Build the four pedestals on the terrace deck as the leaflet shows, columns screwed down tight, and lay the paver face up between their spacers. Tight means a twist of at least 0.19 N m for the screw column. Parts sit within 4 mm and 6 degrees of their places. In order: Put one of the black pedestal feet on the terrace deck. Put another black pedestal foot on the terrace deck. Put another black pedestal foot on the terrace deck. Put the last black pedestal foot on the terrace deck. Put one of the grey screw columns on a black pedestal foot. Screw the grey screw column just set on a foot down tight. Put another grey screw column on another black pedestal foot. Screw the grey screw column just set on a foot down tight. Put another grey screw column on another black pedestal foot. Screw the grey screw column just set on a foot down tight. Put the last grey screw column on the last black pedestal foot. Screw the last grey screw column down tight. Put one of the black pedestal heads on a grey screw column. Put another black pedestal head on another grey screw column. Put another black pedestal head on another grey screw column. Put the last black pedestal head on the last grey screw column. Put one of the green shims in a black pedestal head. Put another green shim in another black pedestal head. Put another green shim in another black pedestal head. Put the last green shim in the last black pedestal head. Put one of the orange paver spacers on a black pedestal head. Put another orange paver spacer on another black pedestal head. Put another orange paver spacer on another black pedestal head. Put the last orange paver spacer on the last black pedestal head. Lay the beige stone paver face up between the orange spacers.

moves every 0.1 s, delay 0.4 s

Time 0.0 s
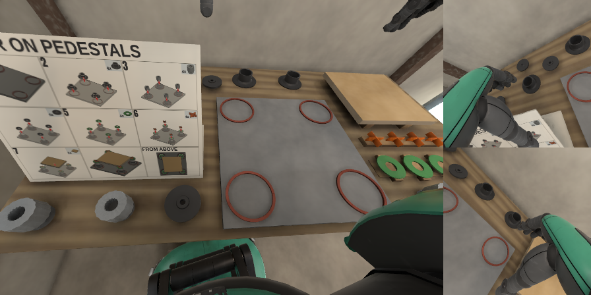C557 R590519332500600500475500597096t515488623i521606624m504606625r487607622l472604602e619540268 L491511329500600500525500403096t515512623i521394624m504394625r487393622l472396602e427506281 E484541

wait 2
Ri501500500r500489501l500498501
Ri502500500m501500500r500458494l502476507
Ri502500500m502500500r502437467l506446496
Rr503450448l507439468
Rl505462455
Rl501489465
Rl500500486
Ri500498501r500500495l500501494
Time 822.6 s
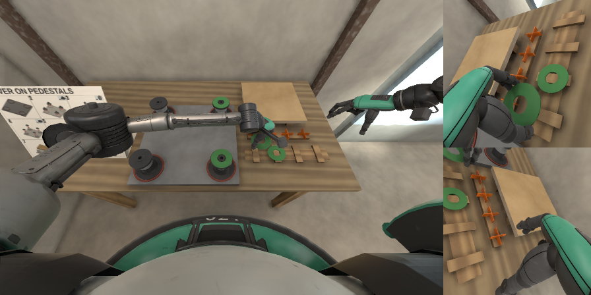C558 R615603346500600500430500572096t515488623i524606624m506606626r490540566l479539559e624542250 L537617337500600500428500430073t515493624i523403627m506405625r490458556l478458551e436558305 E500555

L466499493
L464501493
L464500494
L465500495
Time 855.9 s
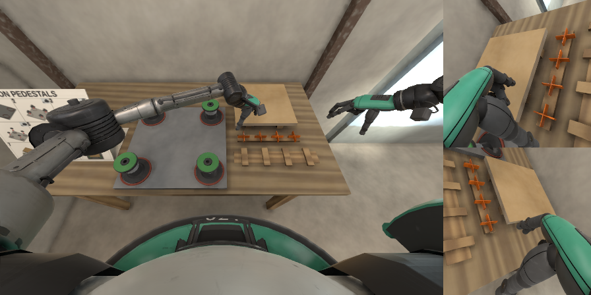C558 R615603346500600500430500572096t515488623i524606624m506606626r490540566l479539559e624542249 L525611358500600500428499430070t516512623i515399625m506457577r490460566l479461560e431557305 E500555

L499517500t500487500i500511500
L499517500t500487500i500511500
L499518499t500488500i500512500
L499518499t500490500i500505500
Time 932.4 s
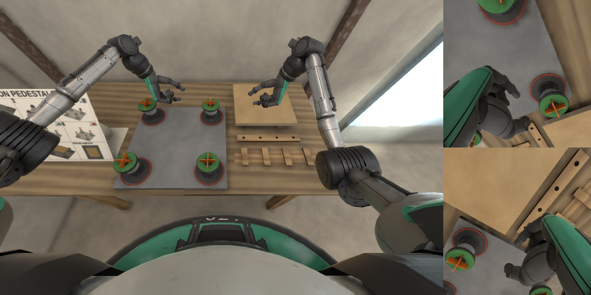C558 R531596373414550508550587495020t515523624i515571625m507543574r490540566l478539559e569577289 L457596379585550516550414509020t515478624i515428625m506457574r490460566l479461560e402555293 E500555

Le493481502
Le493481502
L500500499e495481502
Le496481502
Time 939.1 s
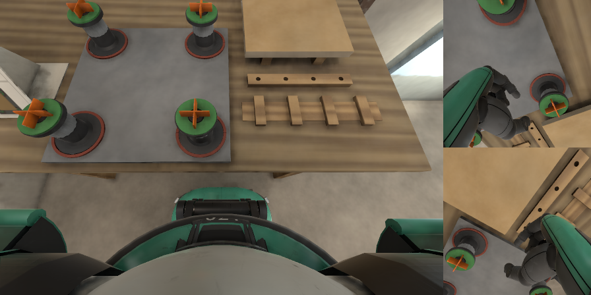C572 R530539350414550508550587496020t515523624i515571625m507543574r490540566l478539559e604526284 L456539356585550516550414509020t515478624i515428625m506457574r490460566l479461560e388518280 E500555

B505468495
B507456493
L505500500 B509447492
B510442492
B509440491
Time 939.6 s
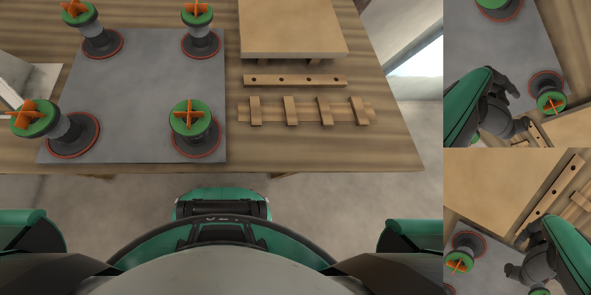C572 R531539350414550508550586496020t515523624i515571625m507543574r490540566l478539559e604526284 L456539356585550516549413509020t515478624i515428625m506457574r490460566l479461560e387518280 E500555

B509442491
B508447492
B507455493
B505467495
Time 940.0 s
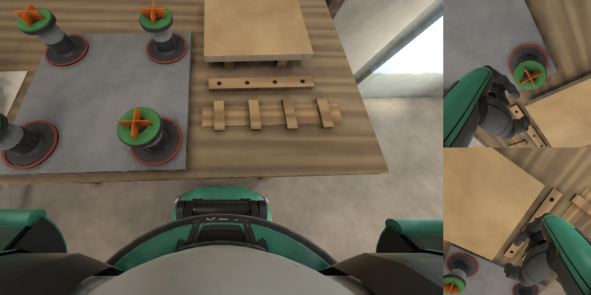C572 R530539350414550508550587496020t515523624i515571625m507543574r490540566l478539559e601526283 L456539356585550516550414509020t515478624i515428625m506457574r490460566l479461560e384518279 E500555

B503481497
hold
L496500499
R497499499
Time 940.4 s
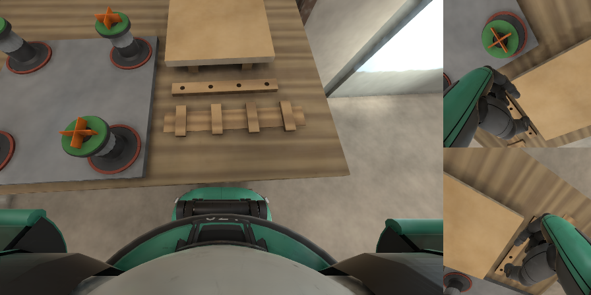C572 R530539350413550508549587495020t515523624i515571625m507543574r490540566l478539559e601526283 L456539356585551516550414509020t515478624i515428625m506457574r490460566l479461560e385518280 E500555

hold
hold
E500493
E500471
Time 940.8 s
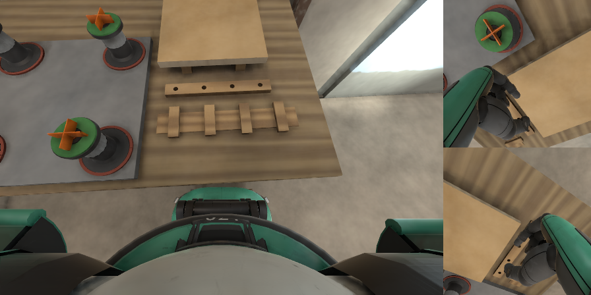C572 R530539350414550508550587496020t515523624i515571625m507543574r490540566l478539559e605526284 L456539356585550516550414509020t515478624i515428625m506457574r490460566l479461560e388518280 E500555

E500442
E500420
E500418
E500439
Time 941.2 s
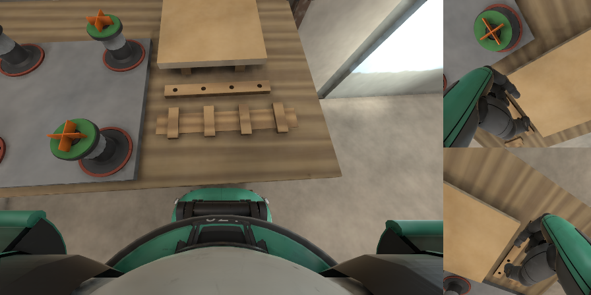C571 R530539349414550508550587496020t515523624i515571625m507543574r490540566l478539559e604526283 L456539356585551516550414509020t515478624i515428625m506457574r490460566l479461560e388518280 E500554

hold
hold
hold
hold
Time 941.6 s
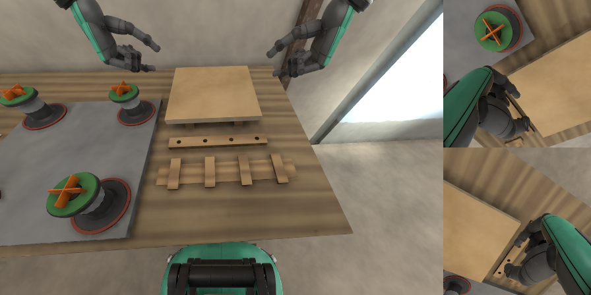C554 R531542344414550508550587495020t515523624i515571625m507543574r490540566l478539559e604530277 L456542350585551516550414509020t515478624i515428625m506457574r490460566l479461560e388522275 E500537

hold
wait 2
Lt500501501i500497501m500500502
Lt500510502i501490502m499498516r500501507l500501502
Lt500522502i501480502m498480539r499495531l501503518
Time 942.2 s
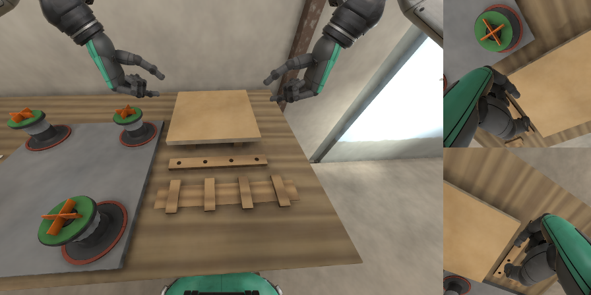C549 R531544342414550508550587495020t515523624i515571625m507543574r490540566l478539559e604531276 L456543349585551516550414509020t515478624i515428625m506457574r490460566l479461560e388523273 E500532

Lt500528499i502472498m498456546r497464552l498484542
Lt500524497i503481498m499448532r495438545l493449544
Li505487497m500461512r497447523l490438524
Lm500479500r502471503l494452500
Li502497499m500488499r502487498l500481494
Lr502491498l501492496
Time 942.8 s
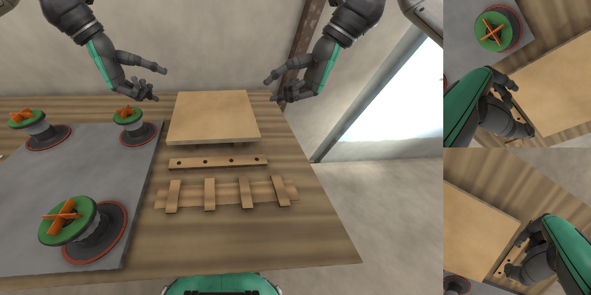C549 R531544342414550508550587495020t515523624i515571625m507543574r490540566l478539559e604531276 L456543349585550516550414509061t515499626i516407627m504439614r488454600l480463581e388523273 E500532

hold
hold
hold
Rt500498500i500503500m500500502
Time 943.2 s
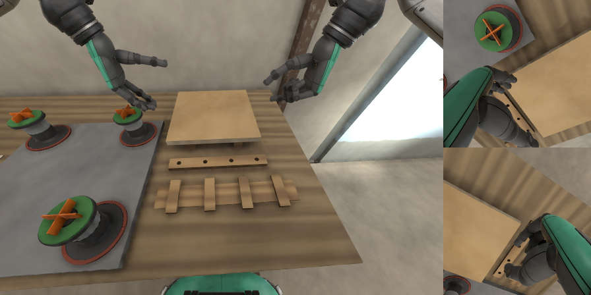C549 R531544342414550508550587495020t515523624i515571625m507543574r490540566l478539559e604531276 L456543349585551516550414509096t515512623i521395624m504397625r487399623l471399604e388523273 E500532

Rt500489502i500513502m499500514r500499508l501499503
Rt500477501i502524501m498517537r499502529l502497518
Rt500472499i502527498m496548547r498531551l498516542
Rt500476497i503517498m498559534r498558545l493551543
Ri504511498m500546513r499558524l491561524
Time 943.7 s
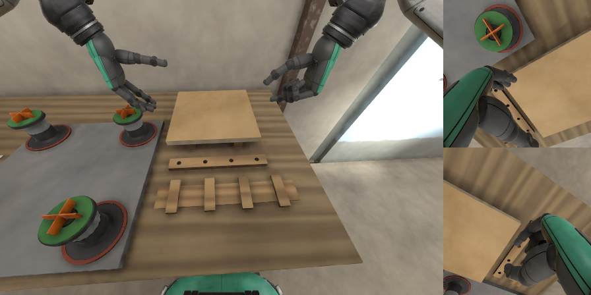C549 R531544342414550508550587495022t515522624i515573626m506543575r490540566l478539559e604531276 L456543349585551516550414509096t515512623i521394624m504394625r488393621l472396602e388523273 E500532

Ri504505499m501519500r499538504l494545502
Rm501507499l499522493
Rm500503500r500507499
Rr500503499l501505497
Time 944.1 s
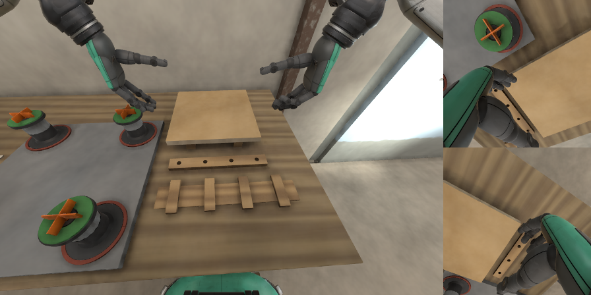C549 R531544342414550508550587495092t515491624i518602625m503593626r488580622l474569608e604531276 L456543349585551516550414509096t515512623i521394624m504394625r488393621l472396602e388523273 E500532

Rl501501500
hold
Rl500501500
hold
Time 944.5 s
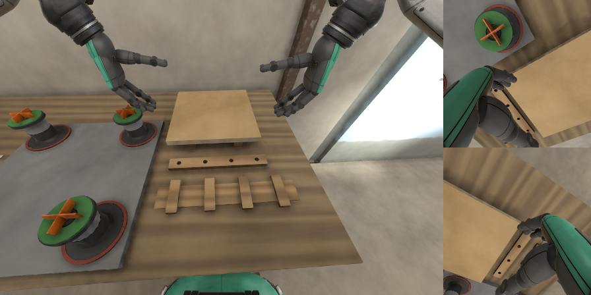C549 R531544342414550508550587495096t515488623i521606624m504606625r488606622l472603603e604531276 L456543349585551516550414509096t515512623i521394624m504394625r488393621l472396602e388523273 E500532

hold
hold
hold
hold
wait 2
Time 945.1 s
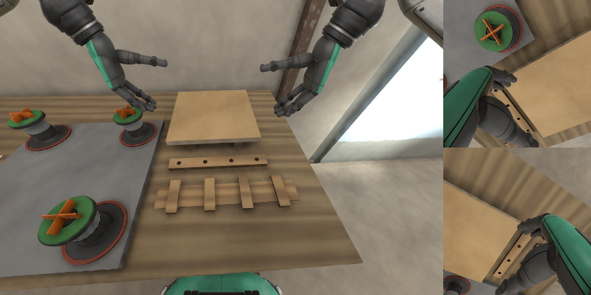C549 R531544342414550508550587495096t515488623i521606624m504607625r487607622l472604603e604531276 L456543349585551516550414509096t515512623i521394624m504394625r488393621l472396602e388523273 E500532

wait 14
Rt500501500i500499500m500499500r500499500l500499501 Lt500497501i500502501m500501500r500501500
R500500502t500506501i500494501m500494500r500494500l500495503 L500500502t500489501i500510501m500507500r500507500l501504502
R499500506500500499500t500511501i500489501m500488500r500488500l500491505 L500500506500500501500t500484501i500515501m500512500r500512500l501509504
R497501512500500497500t500515501i500486501m500488500r500488500l500492504 L499502512499500503500t500487500i500513500m500513500r500512500
R497502518500500496500t500513500i500488500m500488500r500488500l500491504 L498503518499500504500t500488500i500511500m500513500r500512500l500505503
R497502522500500495500t500513500i500489500m500488500r500488500l500491502 L499503522499500505500t500494500i500505500m500512500r500512500l500506503
R497503524500500494500t500506500i500496500m500489500r500489500l500490502 L499503524499500505500t500493500i500505500m500506500r500510500l500510503
R496503524499501495500t500506500i500495500m500495500r500495500l500495500 L499503524499499505500i500504500m500505500r500505500l500510502
R496503524499501495500i500499500m500500499r500497500l500498500 L498503525500499505500t500496500i500502500m500501500r500503500
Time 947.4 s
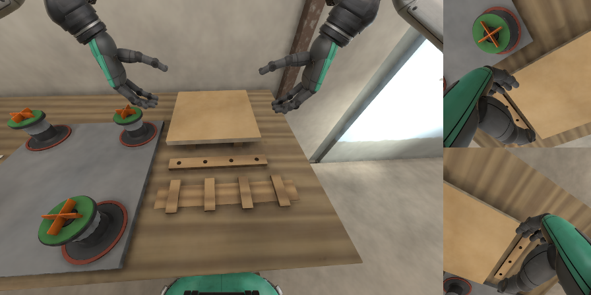C549 R530544345415552508551586495081t515499624i521594626m504596625r488596622l472596607e602530278 L456544352584552515551415509075t515497624i521409625m504405625r488404621l473404606e390522276 E500532

R496504524500501494500t500513499i500493499m500499499r500499500 L499503525500500505500t501486499i500507500m500504500
R496504524501500494500t500501500i500499500m500499500 L498504524499500505500t500498500i500502500m500501500
R496506522500500495500t501510499i500494500m500495500 L498506522500499505500t501489499i500507500m500505500
R497508519500501496500t500494501i500501501m500499501 L499508520500499505500t500507500i500498500m500501500
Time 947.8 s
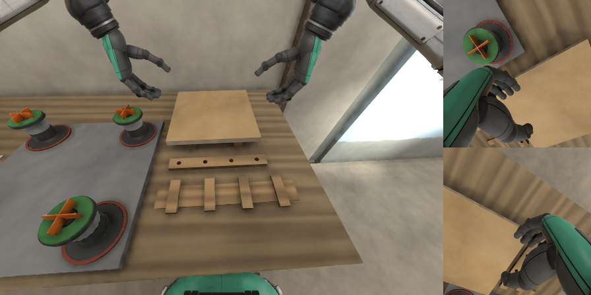C549 R529545355419558507557582494059t515510624i521585626m504583625r488583622l472584609e594528285 L455546362580558514557419511058t515489624i521416625m504416625r488417621l473414610e398521283 E500532

R499512515501501496500i500501500 L500512515500499504500
R499515512501501497500 L500515511500499503500
R499519507500500498500t500498500 L500520506500500502500m500499500
R499522503500500498500 L500523502500500502500
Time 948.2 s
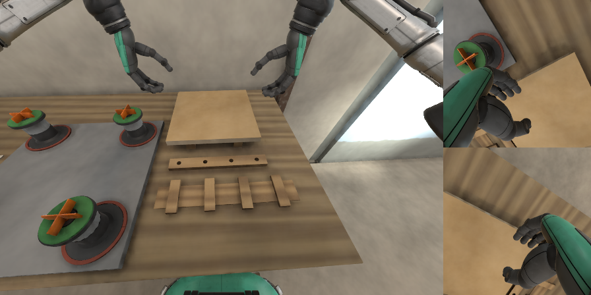C549 R528548365423564506564577494049t515517624i521580625m504582625r488582622l472584609e583525290 L455548372576564513563423512046t515482624i521421626m504419625r488418621l472416609e409519289 E500532

R500524501e503508499 L499525500e496507499
R500524500500501499500 L499523500500500501500
R500523499500500499500 L499522500500500501500
R500521499500500499500 L500521500
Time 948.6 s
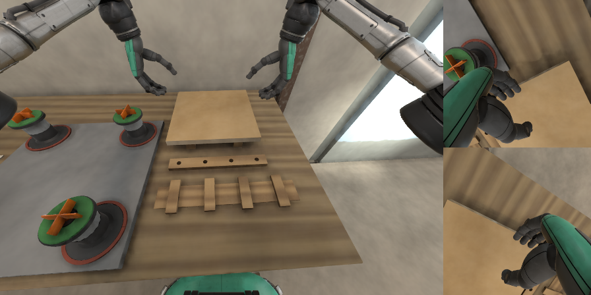C549 R527554370426567507567574494054t515512625i521581625m504581626r488582622l472584609e577525293 L454555377573567513566426512053t515487624i521419625m504419625r488418621l472416609e416520292 E500532

R500515500 L500515500500500501500
R500508499500500499500 L500508500
R500503499 L500503499
hold
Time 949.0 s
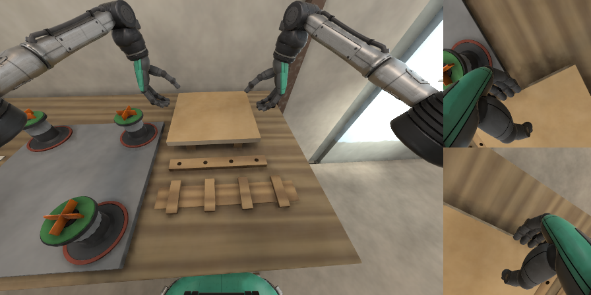C549 R527566371428569507568573493054t515513625i521581625m504581626r488582622l472584609e578530293 L454566378572569513568427512054t515488624i521419625m504419625r488418621l472416609e415524293 E500532

hold
hold
hold
hold
